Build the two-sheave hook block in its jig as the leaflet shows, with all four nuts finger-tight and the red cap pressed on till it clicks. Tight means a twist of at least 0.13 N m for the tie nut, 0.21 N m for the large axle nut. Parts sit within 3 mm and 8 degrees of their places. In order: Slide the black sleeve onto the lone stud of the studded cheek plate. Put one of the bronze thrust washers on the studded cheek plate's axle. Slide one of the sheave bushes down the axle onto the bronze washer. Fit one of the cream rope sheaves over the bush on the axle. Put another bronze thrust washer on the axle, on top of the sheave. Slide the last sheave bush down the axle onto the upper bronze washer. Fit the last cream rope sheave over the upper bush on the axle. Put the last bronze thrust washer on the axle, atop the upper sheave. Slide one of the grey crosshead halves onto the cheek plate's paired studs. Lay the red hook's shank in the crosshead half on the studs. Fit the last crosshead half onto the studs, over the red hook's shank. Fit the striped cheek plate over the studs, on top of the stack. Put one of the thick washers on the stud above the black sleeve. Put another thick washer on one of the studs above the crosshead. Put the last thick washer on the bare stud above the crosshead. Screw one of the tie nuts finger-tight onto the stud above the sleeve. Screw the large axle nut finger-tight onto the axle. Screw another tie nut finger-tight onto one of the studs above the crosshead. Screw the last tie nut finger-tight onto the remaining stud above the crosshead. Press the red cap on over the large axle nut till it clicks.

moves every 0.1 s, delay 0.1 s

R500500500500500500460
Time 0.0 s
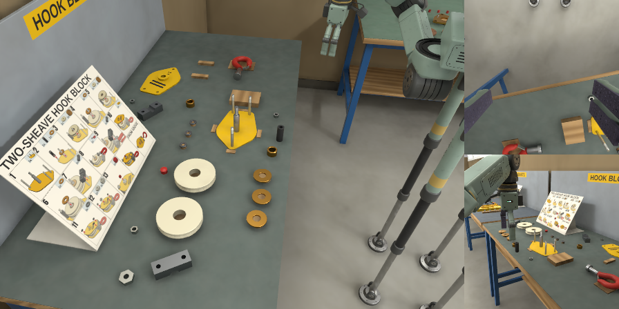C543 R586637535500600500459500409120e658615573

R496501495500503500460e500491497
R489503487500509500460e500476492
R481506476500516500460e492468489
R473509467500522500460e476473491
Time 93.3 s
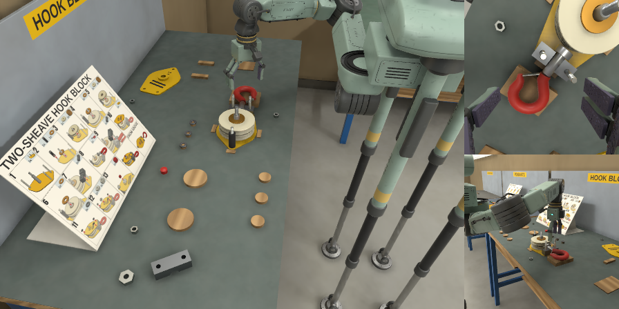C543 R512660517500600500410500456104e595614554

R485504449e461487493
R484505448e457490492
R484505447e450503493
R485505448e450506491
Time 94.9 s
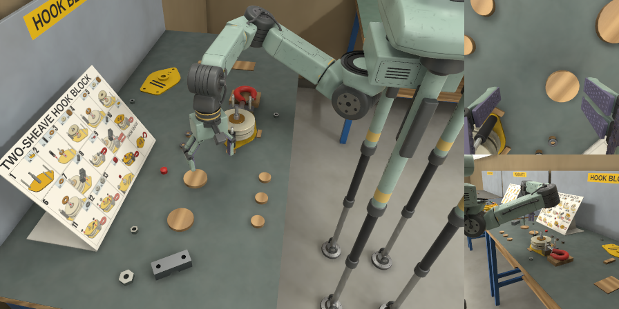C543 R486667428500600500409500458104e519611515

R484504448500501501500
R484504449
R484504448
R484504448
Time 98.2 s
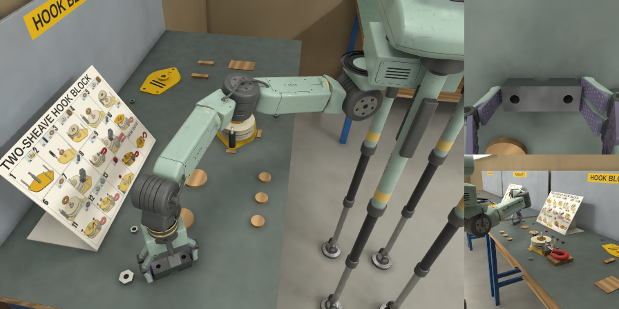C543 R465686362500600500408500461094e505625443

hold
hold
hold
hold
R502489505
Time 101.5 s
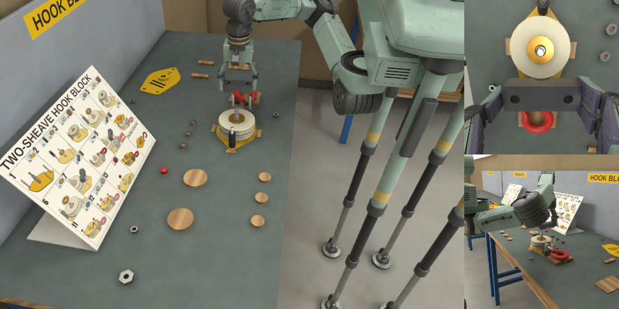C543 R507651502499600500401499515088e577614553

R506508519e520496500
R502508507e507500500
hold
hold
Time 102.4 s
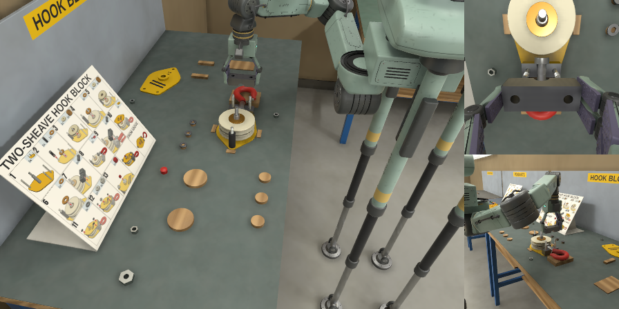C543 R510653512500600500402500518088e587612554

R500525500
R500521500
R500516500
R500510500
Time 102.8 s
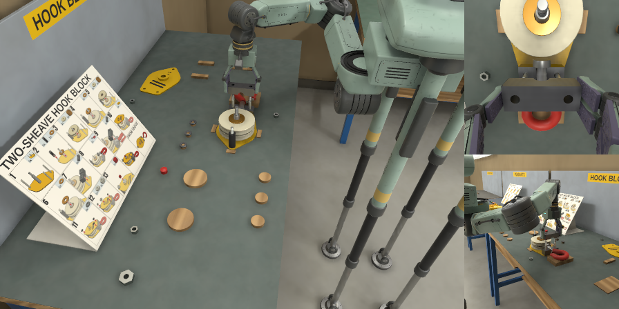C543 R509663512500600500402500519088e587617555

R501504500
hold
hold
hold
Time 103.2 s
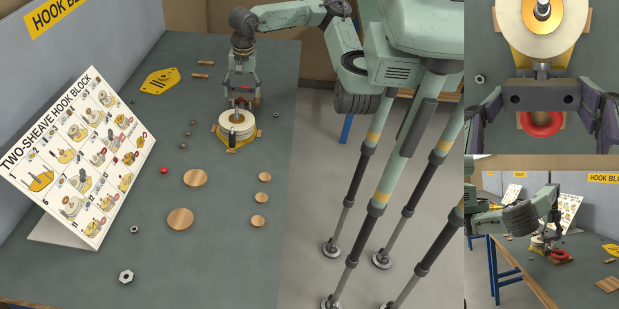C543 R510666512499600500402499519088e588618556

R500505500
R500513500
R500519499500501500500
R500520499
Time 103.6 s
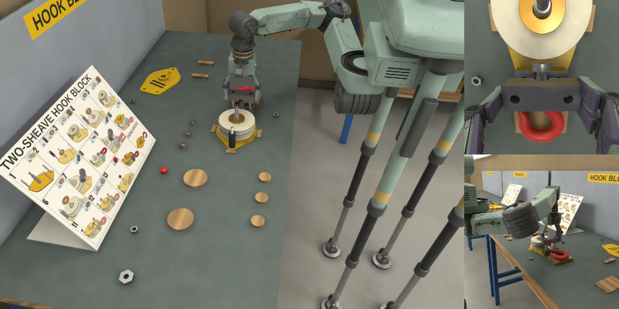C543 R510670512500600500402500519088e588619556

R500517500
R500512500
hold
R501502500500500500514
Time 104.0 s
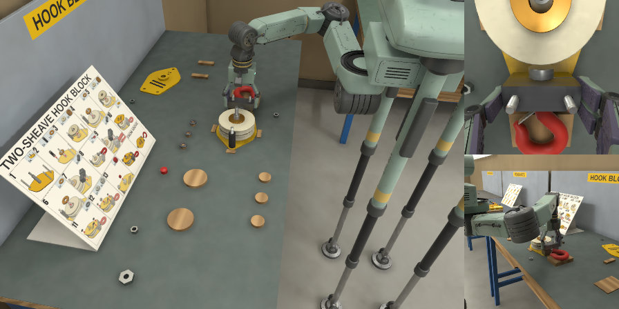C543 R509677511500600500402500519088e588623557

R500500500500500500511
hold
hold
hold
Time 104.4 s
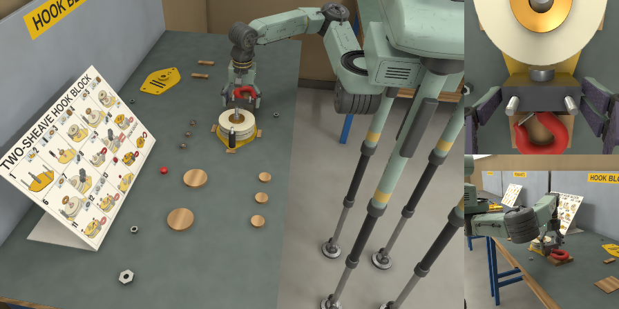C543 R509677511499600500402499519099e588623557

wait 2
R500488500
R500474500
R499460499500499500500
R495455497500496500465
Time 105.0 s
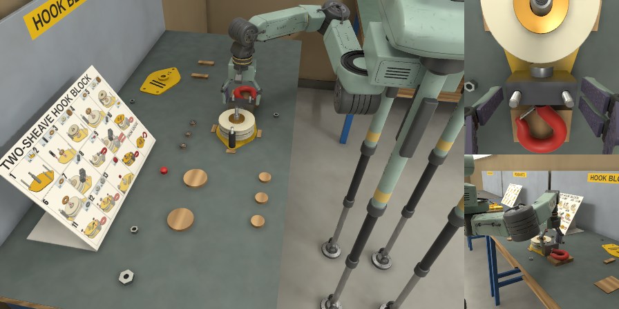C543 R509672511499600500402499519099e588621556

R481463491500488500500
R466475484500479499500
R456489478500473499500
R453497476500471500500
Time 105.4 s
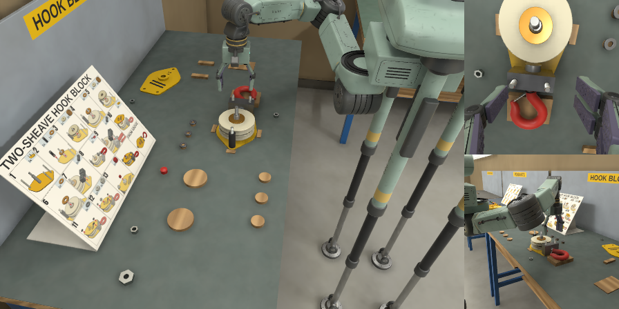C543 R502657508500600500400500503083e578614554

R457501478500473500500
R461501481500476501500
R469501485500481501500
R480502491501487501500
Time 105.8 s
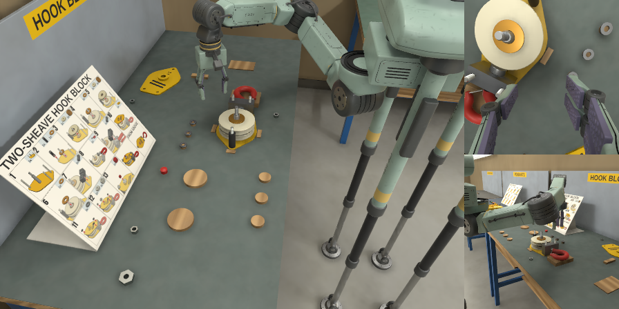C543 R484656499501600500407500464064e556616548

R490501496
R497500499500498501500
hold
hold
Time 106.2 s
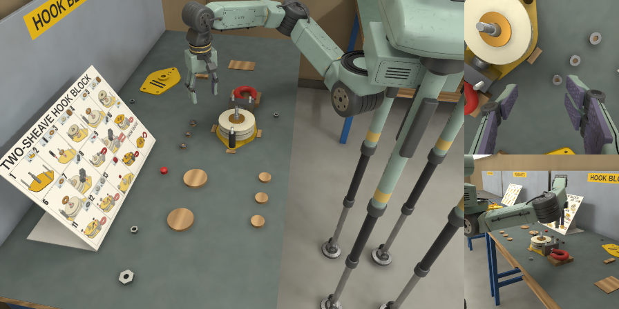C543 R478656496500600500412500453064e551616546

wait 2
B500499500
B501496500
B503491500
B505486500
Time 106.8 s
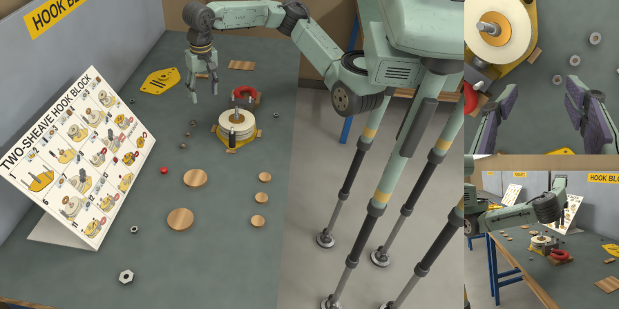C543 R478656497500600500412500453064e551616546

B507482500
B508478500
B510474501
B511470501
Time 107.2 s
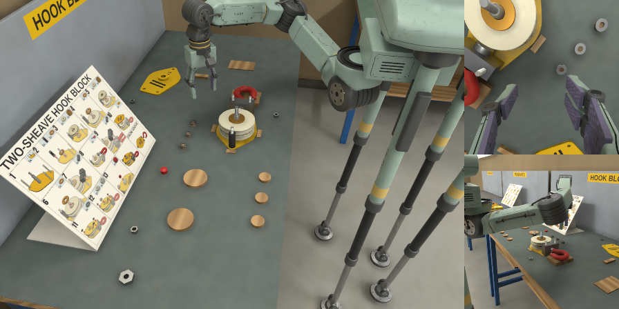C543 R477656504500600500412500453064e550616554

B512467500
B513464500
B514462501
B514460501
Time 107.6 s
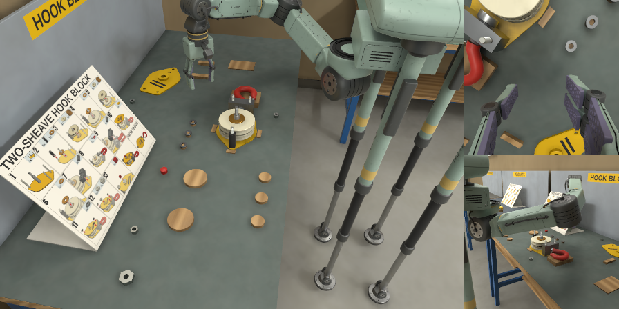C543 R475656519500600500412500453064e547616568

B515458500
R500500500 B516456500
B516456501
B516455501
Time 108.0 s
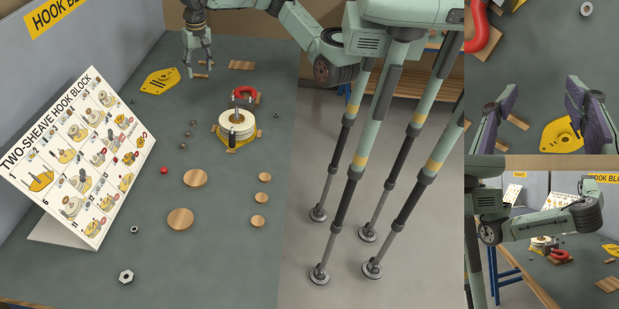C543 R472656537500600500412500453064e544616587

B516455501
B516456500
B516458500
B515460500
